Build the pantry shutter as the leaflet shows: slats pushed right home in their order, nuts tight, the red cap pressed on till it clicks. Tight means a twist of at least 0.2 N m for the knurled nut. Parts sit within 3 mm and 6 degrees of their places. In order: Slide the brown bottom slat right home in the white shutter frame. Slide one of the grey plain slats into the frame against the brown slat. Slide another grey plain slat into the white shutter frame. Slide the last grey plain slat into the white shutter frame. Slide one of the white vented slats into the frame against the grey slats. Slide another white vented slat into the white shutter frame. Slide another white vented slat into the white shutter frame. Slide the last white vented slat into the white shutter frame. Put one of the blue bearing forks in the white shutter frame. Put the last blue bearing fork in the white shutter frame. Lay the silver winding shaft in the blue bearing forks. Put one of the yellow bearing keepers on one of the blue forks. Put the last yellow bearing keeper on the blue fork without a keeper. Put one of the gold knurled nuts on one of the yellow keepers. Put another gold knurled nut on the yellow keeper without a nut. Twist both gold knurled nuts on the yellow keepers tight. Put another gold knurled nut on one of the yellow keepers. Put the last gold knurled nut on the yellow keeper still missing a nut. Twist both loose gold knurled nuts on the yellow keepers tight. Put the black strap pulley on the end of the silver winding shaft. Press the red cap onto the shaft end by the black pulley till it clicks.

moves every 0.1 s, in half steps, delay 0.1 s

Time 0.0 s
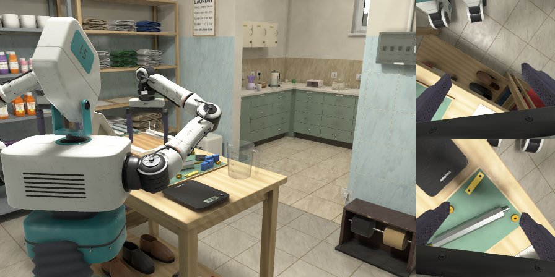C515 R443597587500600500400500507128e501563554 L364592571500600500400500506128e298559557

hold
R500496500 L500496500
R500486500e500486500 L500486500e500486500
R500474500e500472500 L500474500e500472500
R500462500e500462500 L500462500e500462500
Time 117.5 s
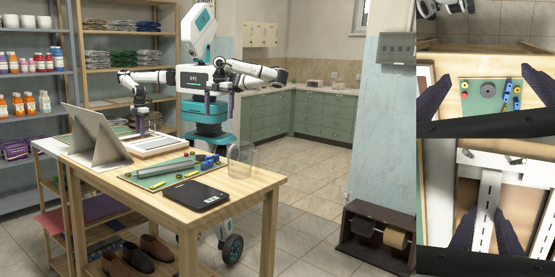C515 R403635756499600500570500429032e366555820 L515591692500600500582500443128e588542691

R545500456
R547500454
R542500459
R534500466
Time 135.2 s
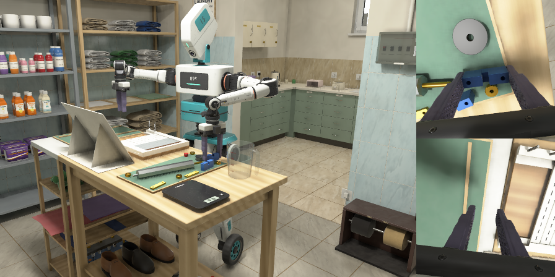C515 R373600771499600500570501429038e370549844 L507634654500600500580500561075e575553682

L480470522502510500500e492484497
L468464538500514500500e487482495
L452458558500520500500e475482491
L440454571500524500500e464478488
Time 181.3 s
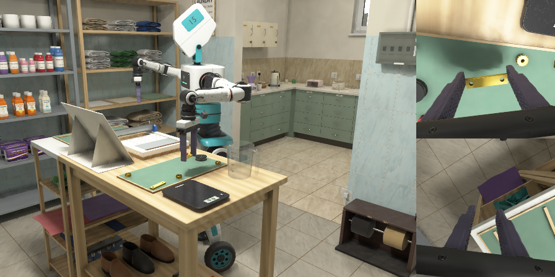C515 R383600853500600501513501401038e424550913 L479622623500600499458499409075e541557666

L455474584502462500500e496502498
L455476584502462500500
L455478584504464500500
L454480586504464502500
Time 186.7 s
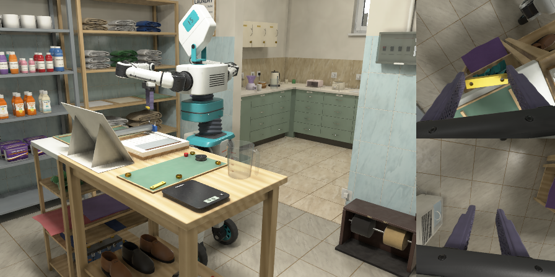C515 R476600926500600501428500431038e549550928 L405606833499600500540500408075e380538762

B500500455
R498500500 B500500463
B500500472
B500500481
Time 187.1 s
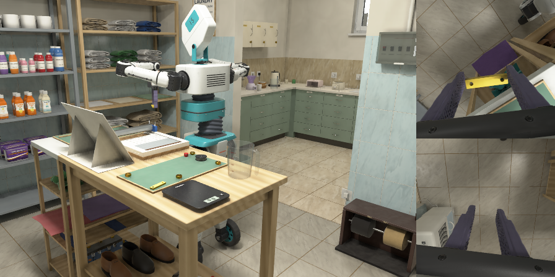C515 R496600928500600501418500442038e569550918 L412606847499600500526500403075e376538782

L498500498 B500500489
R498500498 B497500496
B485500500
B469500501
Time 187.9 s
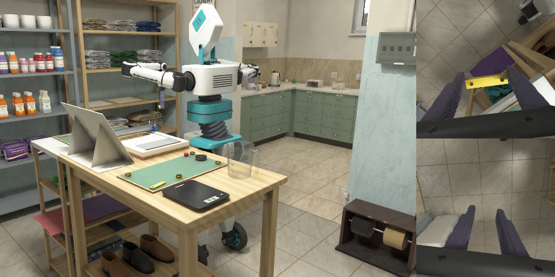C515 R513600914500600501417501445038e587550901 L427606835499600501523501403075e391539768

B477500500
B492500502
B501500511
B503500525
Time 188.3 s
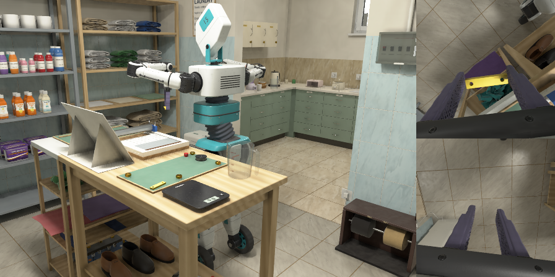C515 R519600907500600501417500444038e591550897 L433606828499600501524501403075e396538763

R498500500 L500500498 B501500539
R498498498 L500498496 B499500551
B499500561
B500500567
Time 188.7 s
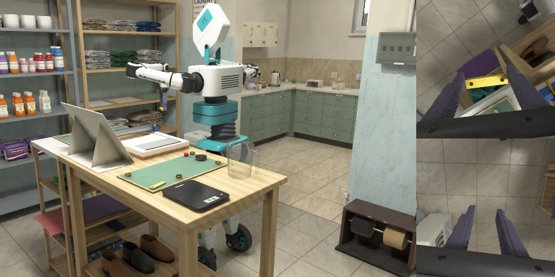C515 R504600907500600500423500436038e577550904 L427606819499600500534500406075e398539750

L500500498500498500500 B500500571
L500500498 B500500572
R500500498 B500500570
B500500565
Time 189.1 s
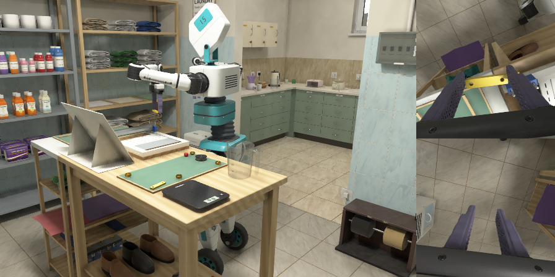C515 R477600901500600500439501421038e548550913 L420606798499600500554501416075e406538724

B499500557
B500500546
R502498502 L502500502 B500500533
B500500519
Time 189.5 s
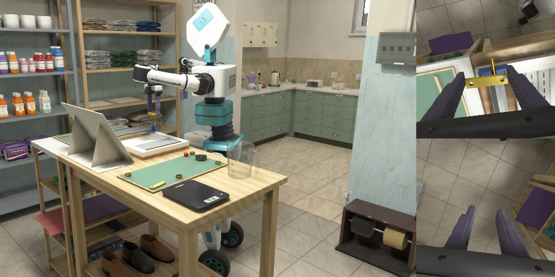C515 R456600891500600501454501411038e524550916 L418606780499600500568501427075e417539705

R502500502
R504500502 L500500502500502500500
hold
hold
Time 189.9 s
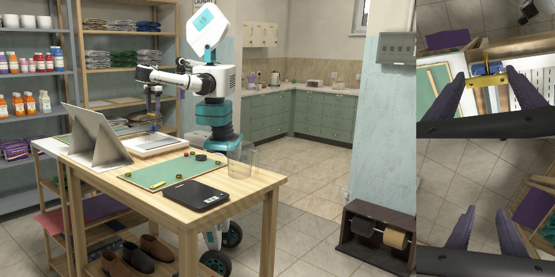C515 R452600889500600501457501410038e520550916 L419606777499600500570501429075e420539702

hold
hold
hold
L500512496
L499526494
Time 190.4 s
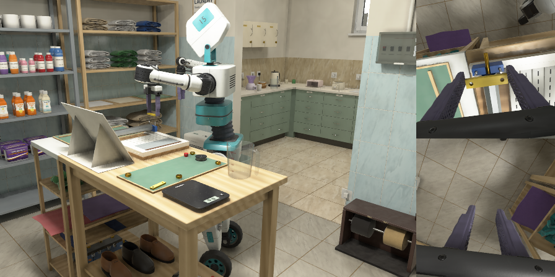C515 R452600889500600501457501410038e520550916 L418607777499600500570501428075e420539701

L501538494500498500500
L500542498
L500536500
L500526500
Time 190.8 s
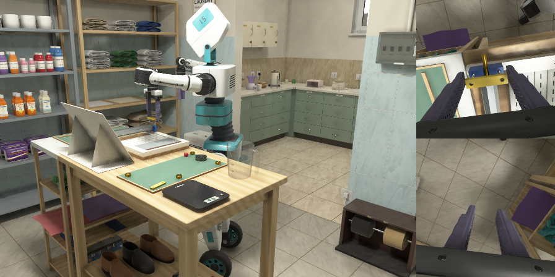C515 R452600889500600501457501410038e520550916 L418615776499600500570500429075e419543701

L500514500
hold
hold
hold
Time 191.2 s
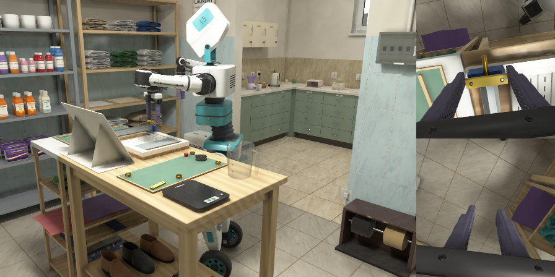C515 R452600889500600501457501410038e520550916 L418617776499600500570501429075e419544701

L500510500
L500518500
L500522500
L500518500500500500514
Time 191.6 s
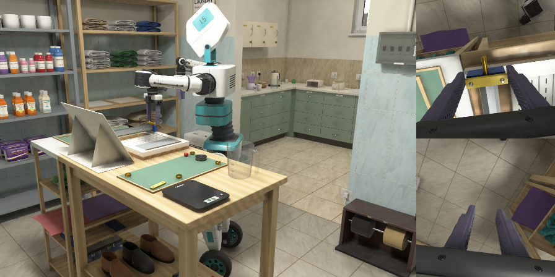C515 R452600889500600501457501410038e520550916 L418620776499600500570500429075e419545701

L500510500500500500509
hold
hold
hold
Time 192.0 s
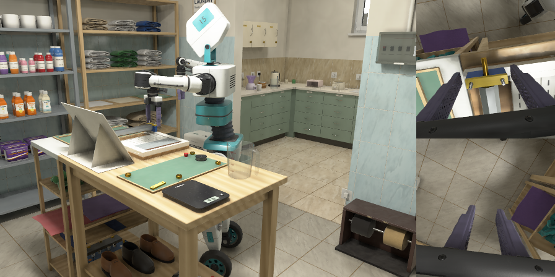C515 R452600889500600501457501410038e520550916 L418622776499600500570500429089e419547701

hold
hold
hold
L500484500
L500464496500502500500
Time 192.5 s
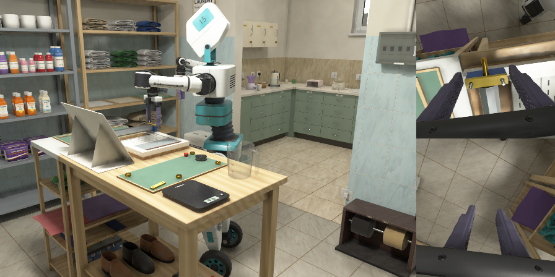C515 R452600889500600501457501410038e520550916 L418621776499600500570501429084e419546701

L500444482500508500500
L498434462500514500500e518466464
L496436434500518500500
L495444410500520498500
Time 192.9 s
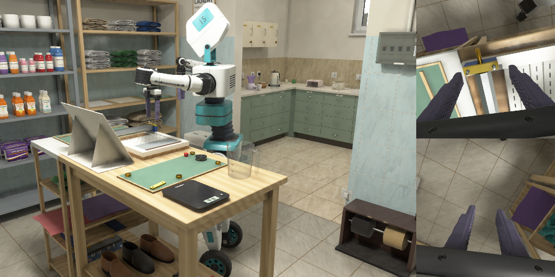C515 R452600889500600500457500410038e520550916 L418607768499600500563501423084e423540692

L496458398498520498500
L497470392498520500500
L499478389498522500500
L499482387498522498504
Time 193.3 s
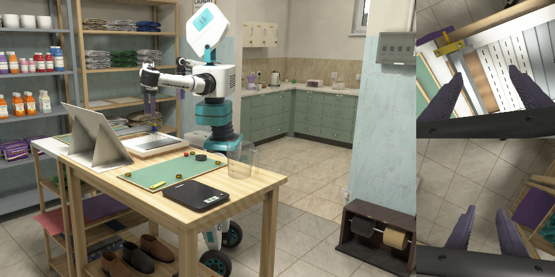C515 R452600889500600500457500410038e520550916 L417600748499600501552501415084e432541677

L501488387498520498500
L503494387498520500500
L505496387498522500500
L505498387498522498500
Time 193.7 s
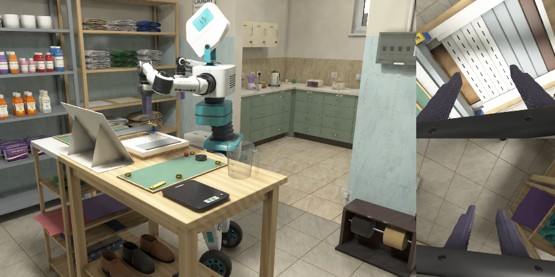C515 R452600889500600500457500410038e520550916 L418598723499600501538501407088e449546659

L507502386498520498500
L507506386498520500500
L509508386498520500500
L511508386498520500500e579528483
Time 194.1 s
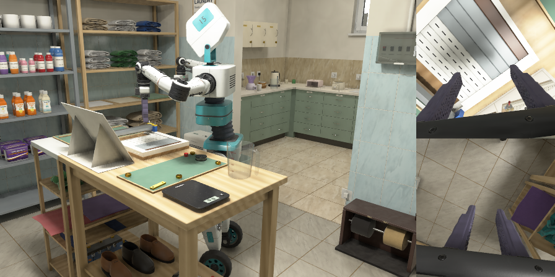C515 R452600889500600500457500410038e520550916 L420598698499600501522502403088e469553648

L513510388498520500500e575532487
L515514387498520500500
L517516387498522500500e568510494
L519518389498522498500e564492497
